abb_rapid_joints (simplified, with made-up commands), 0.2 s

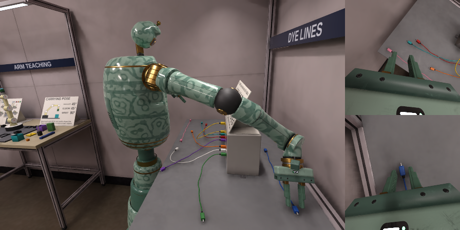R joints 66 63 -106 50 102 -78 148, 330 -684 26, -31 -37 -88, -78 62 1, 30. L joints 7 57 -5 125 74 -84 42, 455 337 206, 60 -16 -78, -27 -96 -1, 30. Torso joints 434. Base. Camera -239 -994 528, 38 88 -28, 91 -42 -8
T_ROB_R: MoveAbsJ [65.7,63.5,-105.7,50.0,101.6,-77.7,147.6], v10, fine, tool0;
T_ROB_R: g_MoveTo 30.0;
T_ROB_L: MoveAbsJ [7.4,56.9,-5.4,124.8,74.2,-84.4,42.1], v10, fine, tool0;
T_ROB_L: g_MoveTo 30.0;
Set_torso [434.2];
Set_base [0.0,0.0,0.0];

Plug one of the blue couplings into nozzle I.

T_ROB_R: MoveAbsJ [64.2,62.4,-105.4,47.7,101.8,-76.1,146.2], v50, fine, tool0;
Set_base [0.1,0.1,0.0];
